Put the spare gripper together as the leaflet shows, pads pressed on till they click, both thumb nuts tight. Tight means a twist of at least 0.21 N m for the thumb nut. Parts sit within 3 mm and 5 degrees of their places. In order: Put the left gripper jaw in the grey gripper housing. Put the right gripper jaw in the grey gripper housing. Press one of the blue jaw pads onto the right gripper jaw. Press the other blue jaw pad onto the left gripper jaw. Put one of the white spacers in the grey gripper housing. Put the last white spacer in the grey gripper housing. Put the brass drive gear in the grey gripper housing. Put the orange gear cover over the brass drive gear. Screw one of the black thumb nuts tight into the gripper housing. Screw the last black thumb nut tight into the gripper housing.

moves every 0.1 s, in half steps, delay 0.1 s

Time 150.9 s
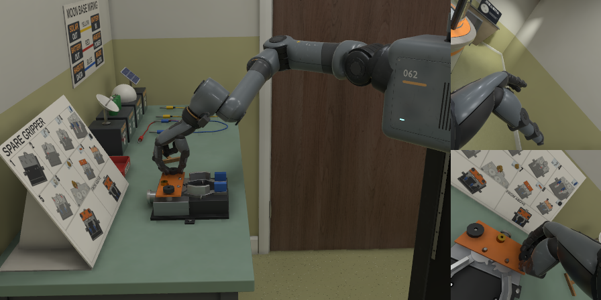C520 R460625555499600499402499519018t513527623i525559624m506563624r487541557e536566628 L603571421402522504503496600096t517513622i529394623m506393625r482393621e720605476

R503498500500506500500t508525492i499491497m500485493r500501499
hold
hold
R501500504499546498500
R502500506499586498500t509525491i499491496
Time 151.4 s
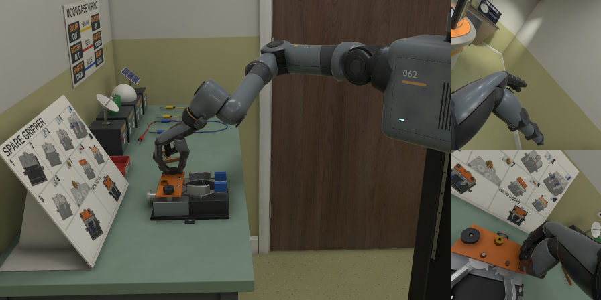C520 R460625555499600498403499525018t514527623i525559624m506563624r486542556e536567627 L603571422402522504503497600096t517513622i529394623m506393625r482393621e720605476

R503500503502566499500
hold
R505498503500506500500
Rt510524492m500483492
hold
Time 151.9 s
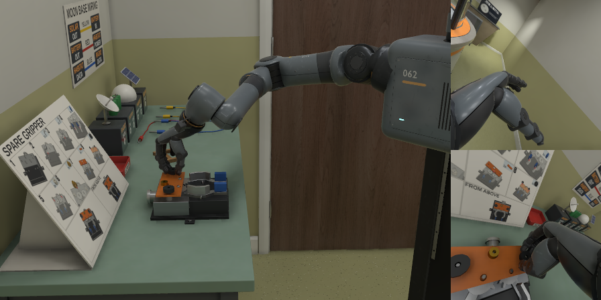C520 R460625555499600499419500559018t514528623i525559624m506564625r486542556e530577619 L603571422402522504503497600096t517513622i529394623m506393625r482393621e720605476

R503498503502510499500
R504500505499548498500e481524461
R504500505499582498500e466526434
R504498502502564499500
Rt511524492
